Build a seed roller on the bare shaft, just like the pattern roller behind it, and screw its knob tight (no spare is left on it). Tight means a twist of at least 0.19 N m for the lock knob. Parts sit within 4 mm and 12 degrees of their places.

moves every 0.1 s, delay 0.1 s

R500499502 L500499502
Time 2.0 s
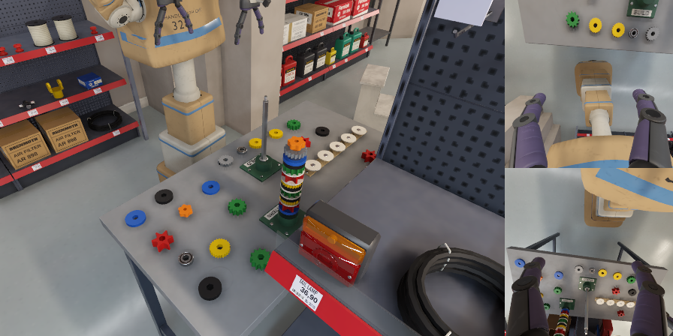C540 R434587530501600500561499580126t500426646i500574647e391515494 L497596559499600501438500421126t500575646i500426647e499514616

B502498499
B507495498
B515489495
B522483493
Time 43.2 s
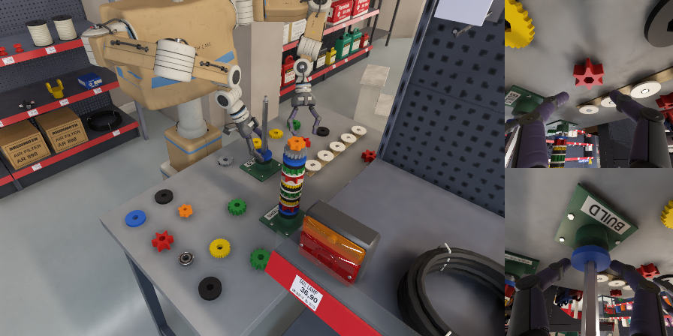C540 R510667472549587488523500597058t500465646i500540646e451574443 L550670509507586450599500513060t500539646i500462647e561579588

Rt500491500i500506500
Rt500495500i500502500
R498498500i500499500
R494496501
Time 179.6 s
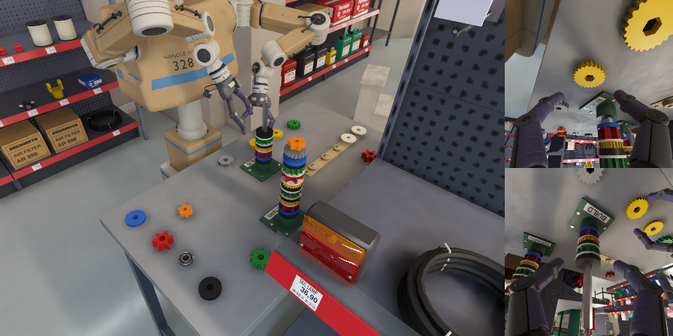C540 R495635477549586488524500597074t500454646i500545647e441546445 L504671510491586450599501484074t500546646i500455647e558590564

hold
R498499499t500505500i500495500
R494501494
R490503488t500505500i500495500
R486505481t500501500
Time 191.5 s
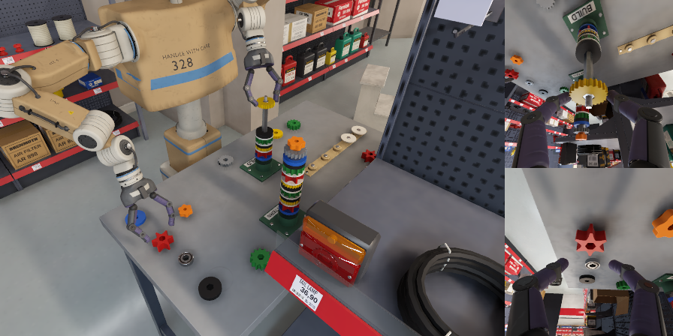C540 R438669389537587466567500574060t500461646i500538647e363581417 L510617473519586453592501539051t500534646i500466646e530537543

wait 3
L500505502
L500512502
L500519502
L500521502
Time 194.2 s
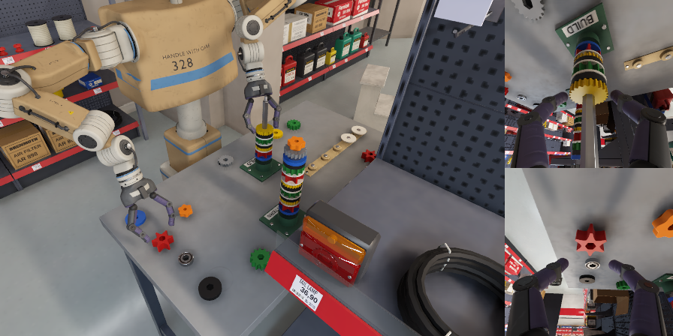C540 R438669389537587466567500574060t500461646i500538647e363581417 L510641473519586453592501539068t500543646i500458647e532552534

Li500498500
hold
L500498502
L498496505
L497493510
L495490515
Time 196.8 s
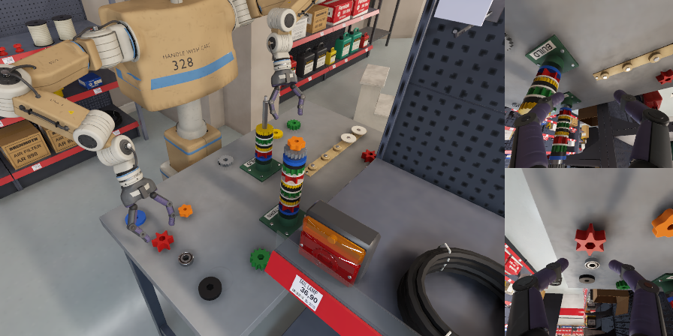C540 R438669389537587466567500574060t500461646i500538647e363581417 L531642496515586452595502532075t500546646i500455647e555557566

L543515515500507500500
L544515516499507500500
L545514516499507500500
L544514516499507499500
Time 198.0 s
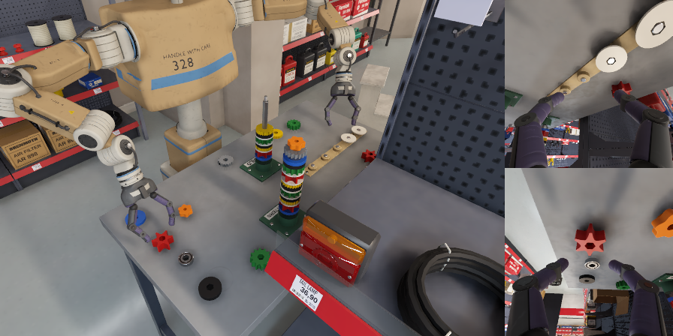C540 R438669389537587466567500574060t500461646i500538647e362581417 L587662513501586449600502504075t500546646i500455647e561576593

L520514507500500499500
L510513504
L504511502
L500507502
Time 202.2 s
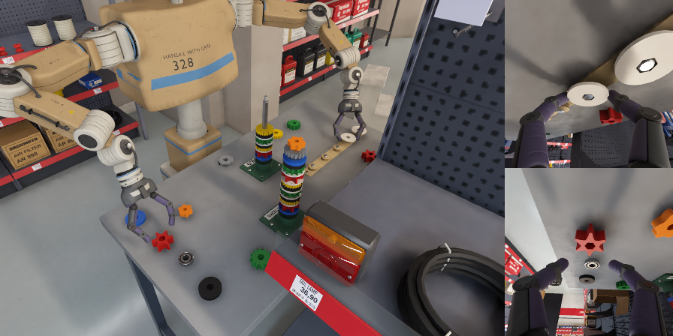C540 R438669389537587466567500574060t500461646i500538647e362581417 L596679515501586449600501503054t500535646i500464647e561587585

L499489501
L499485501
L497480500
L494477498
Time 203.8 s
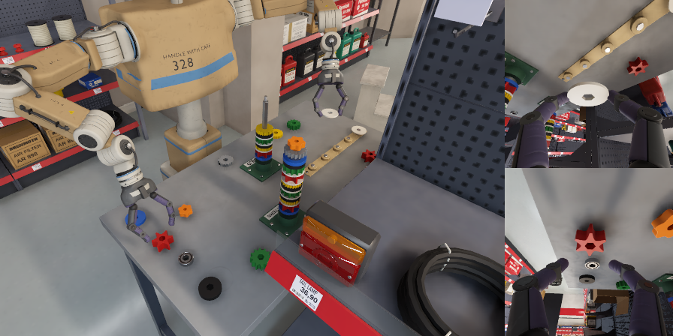C540 R438669389537587466567500574060t500461646i500538647e362581417 L568642500505586449599501512054t500535646i500464647e560568589

L467468485500497500500
L468469486500497501500
L468469486500496501500
L468468485500496500500
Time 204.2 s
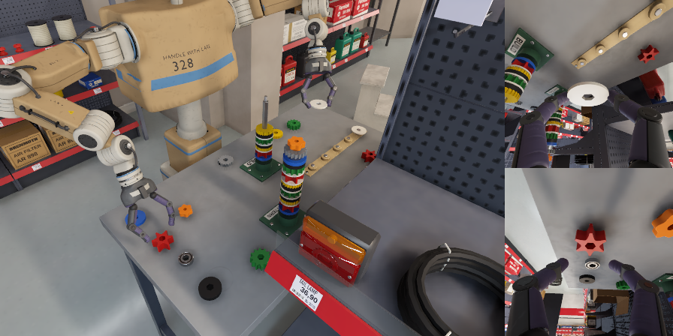C540 R438669389537587466567500574060t500461646i500538647e362582417 L555630494508586449599501517054t500535646i500464647e558559582

L468468485500497500500
L468469486501497500500
L469470486501497501500e483474475
L468470485500497501500
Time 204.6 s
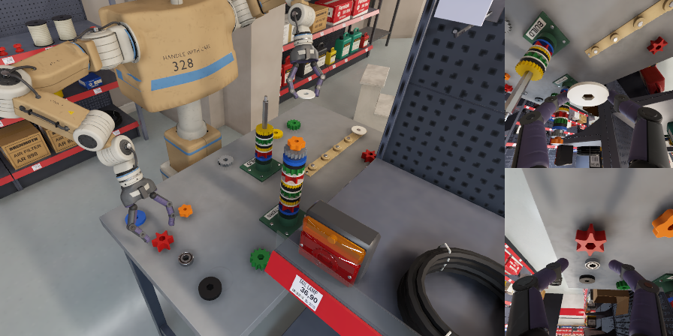C540 R438669389537587466567500574060t500461646i500538647e362582417 L542617488511586450598501522054t500535646i500464647e553550573

L466474485499497500500
L464479484
L464485484500499500500
L466491485
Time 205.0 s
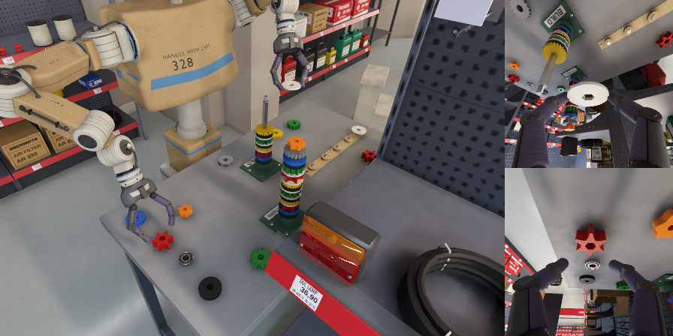C540 R438669389537587466567500574060t500461646i500538647e363581417 L528607481513586450597501526054t500535646i500464647e544540562

L469496487
L472499488e481494479
L477501491
L481503493
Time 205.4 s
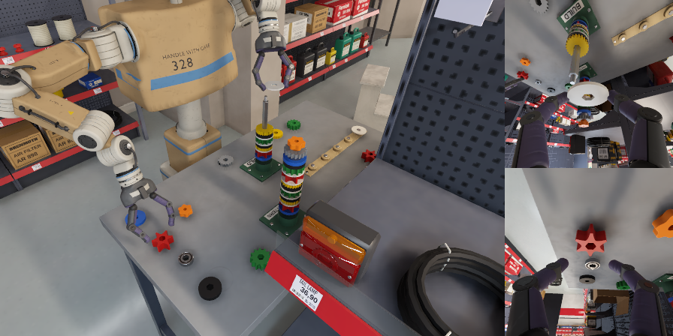C540 R438669389537587466567500574060t500461646i500538647e363581417 L515605474513586451596501526054t500535646i500464647e536536553

L488505496
L495507499
L499505501
hold
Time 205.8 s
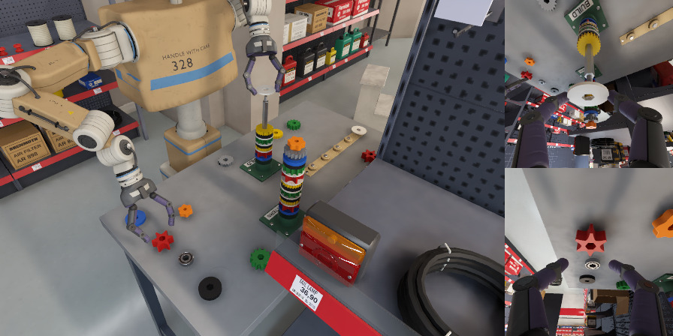C540 R437669389537587466567500574060t500461646i500538647e363581417 L510608472513586451596501526054t500535646i500464647e533536548

hold
hold
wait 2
L501499503
hold
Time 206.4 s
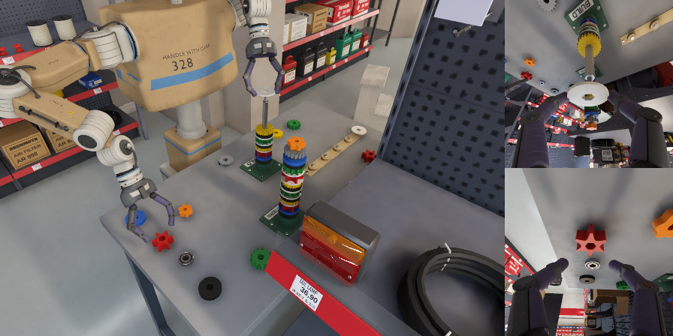C540 R438669389537587466567500574060t500461646i500538647e363581417 L510608472512586451597501526054t500535646i500464647e533537548

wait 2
L500499502
L501501503501500500500
L501503503501499500500
L501504503501499500500
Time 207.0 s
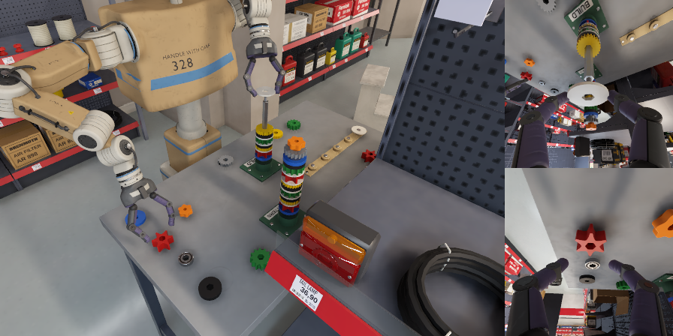C540 R438669389537587466567500574060t500461646i500538647e363581417 L510609472512586451597501526054t500535646i500464647e533537548

L500504502
L500504502
L500504502
L500504502
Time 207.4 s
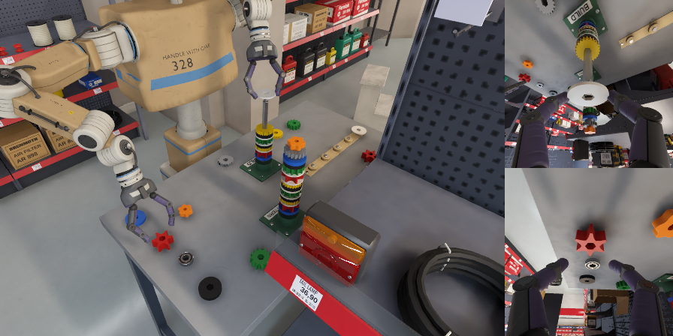C540 R438669389537587466567500574060t500461646i500538647e363581417 L510611472513587452596501527054t500535646i500464647e533538547

L500504502
L499505502
L500505502
L500505502
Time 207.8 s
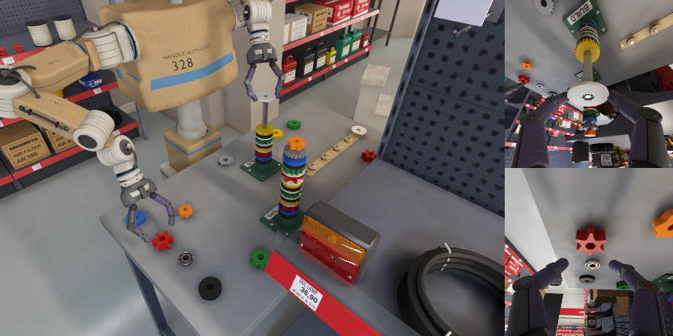C540 R438669389537587466567500574060t500461646i500538647e363581417 L510613472513587452596501527054t500535646i500464647e534539546

L500505502
L499505502
L499504502
L500504501
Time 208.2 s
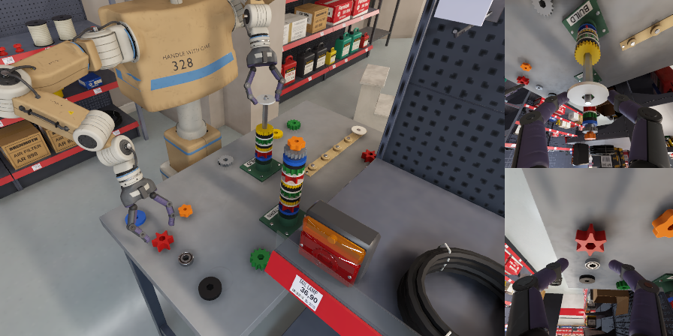C540 R438669389537587466567500574060t500461646i500538647e363581417 L510616472513587452596501527054t500535646i500464647e534540545

L500504501
hold
hold
hold
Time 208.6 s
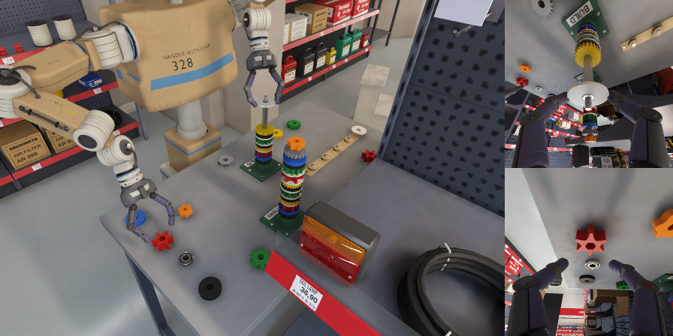C540 R438669389537587466567500574060t500461646i500538647e363581417 L510618472513587452596501527054t500535646i500464647e535541545

L500506502
L500515502
L500522503
L500524503
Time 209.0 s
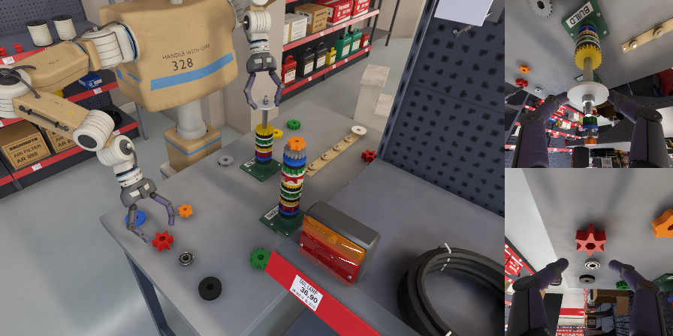C540 R437669389537587466567500574060t500461646i500538647e363581417 L510621472513587452596501527054t500535646i500464647e535543544

L499526503
L499526502e502514491
L500525502
L500522502
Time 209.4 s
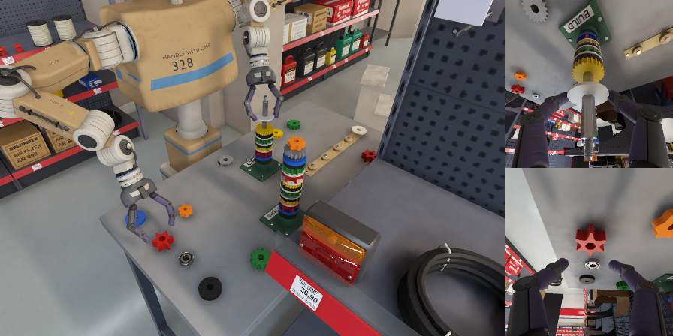C540 R438669389537587466567500574060t500461646i500538647e363581417 L510632472513587452596501527054t500535646i500464647e537549540

L500518502
L500513502
L500507502
hold
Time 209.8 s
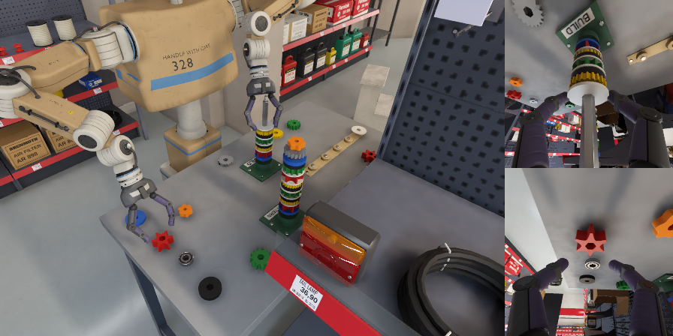C540 R438669389537587466567500574060t500461646i500538647e363581417 L510640472513587452596501527054t500535646i500464647e537554538

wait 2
Lt500495499i500507499
Lt500499500i500501500
Lt500502500i500498500
Lt500504500i500496500
Lt500511500i500491500
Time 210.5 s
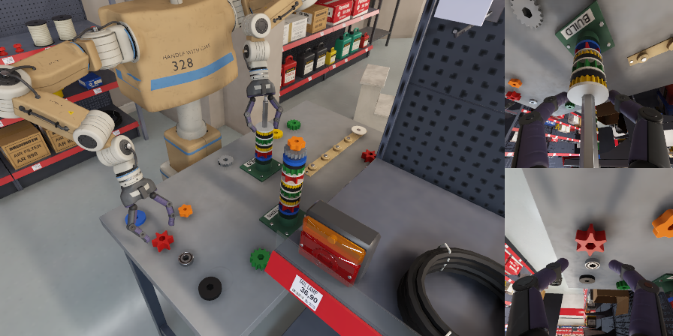C540 R438669389537587466567500574060t500461646i500538647e363581417 L510640472513587452596501527058t500536646i500462647e537555537

Li500491500
Lt500506500i500495500
Lt500501500
L499497504
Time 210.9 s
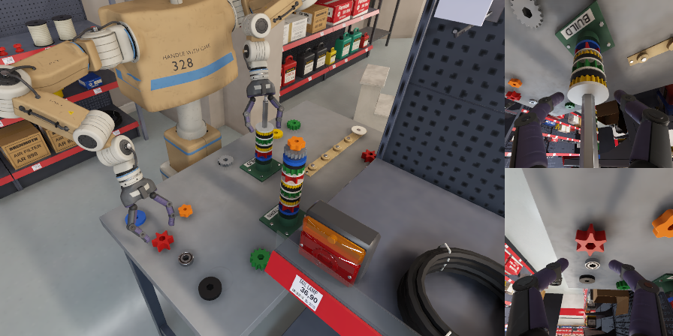C540 R438669389537587466567500574060t500461646i500538647e363581417 L510640472513587452596501527075t500546646i500454647e537555537

L498495508
L496492513
L496489518
L495487521
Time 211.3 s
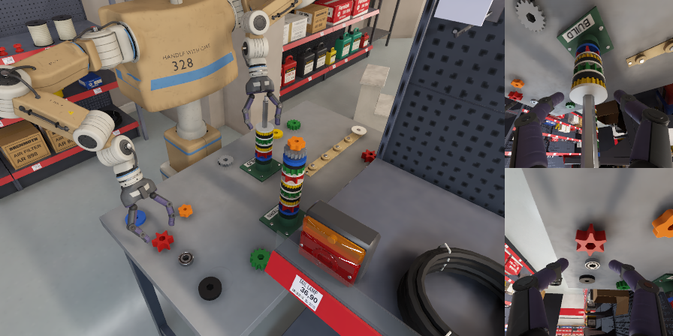C540 R438669389537587466567500574060t500461646i500538647e363581417 L509638476513587452596501527075t500546646i500454647e538553538

L494487523
L494487523
L495487522
L496489517
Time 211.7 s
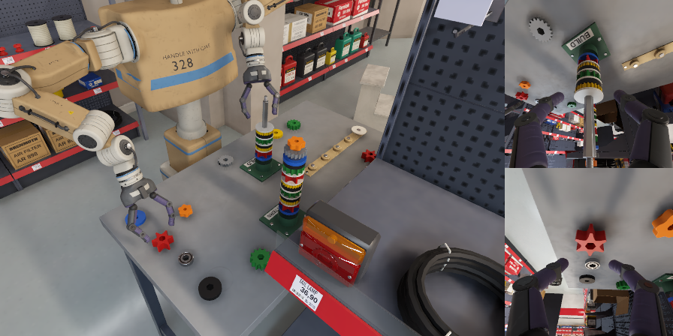C540 R438669389537587466567500574060t500461646i500538647e363581417 L507633484513587452596501527075t500546646i500454647e538548542

hold
hold
hold
L500499502
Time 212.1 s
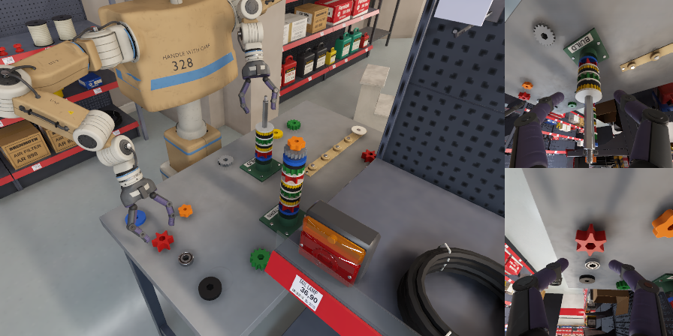C540 R438669389537587466567500574060t500461646i500538647e363581417 L506632487513587452596501527075t500546646i500454647e538546544

L503500504
L509501506
L516504509e513505513
L522506511
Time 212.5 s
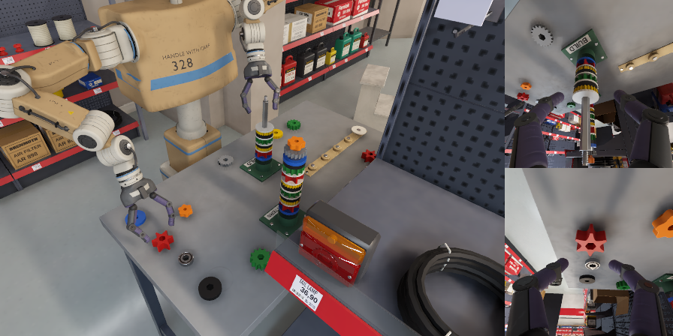C540 R437669389537587466567500574060t500461646i500538647e363581417 L508632488513587452596501527075t500546646i500454647e539546546

L528508513
L533509515
L537511517
L540511518
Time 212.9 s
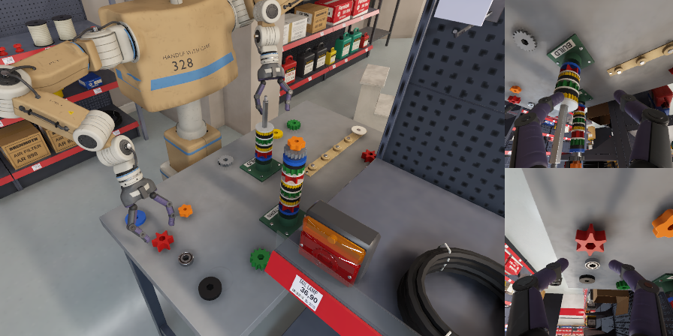C540 R438669389537587466567500574060t500461646i500538647e363581417 L521636493513587452596501527075t500546646i500454647e548551555

L542512519
L542513519e518521544
L541513519
L541512519
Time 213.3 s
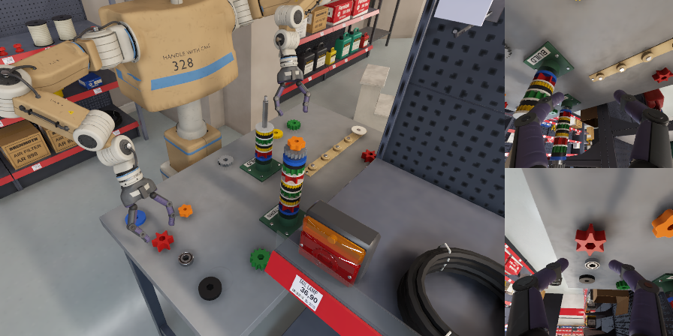C540 R438669389537587466567500574060t500461646i500538647e362581417 L538642500512587452596501527075t500546646i500454647e557560573

L541512519499500500500
L542512520
L542512520
L542512518e499512526
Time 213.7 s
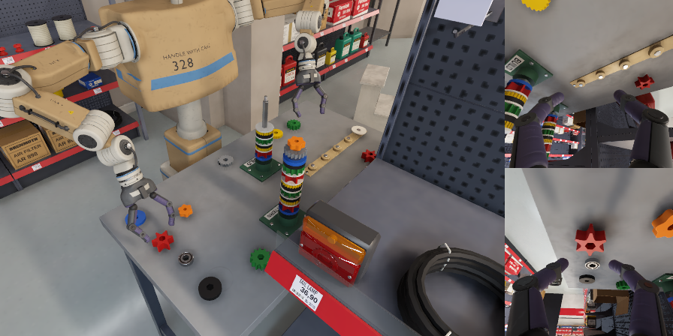C540 R438669389537587466567500574060t500461646i500538647e362581417 L553647507512587452596502527075t500546646i500454647e560569590

L541512518
L542512518499500499500
L542512518
L542512518
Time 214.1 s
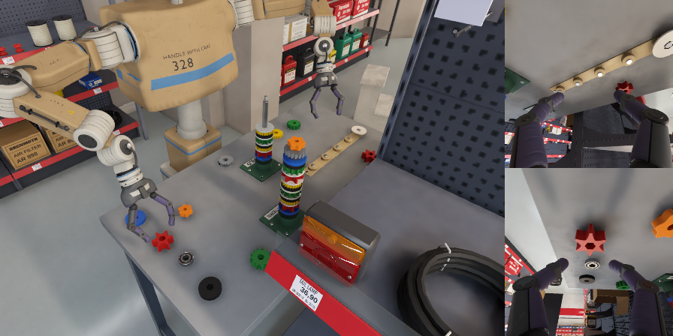C540 R438669389537587466567500574060t500461646i500538647e362582417 L573653515512586451596501526075t500546646i500454647e559574600

L541511518
L541511518e500504501
L541511518
L539511517
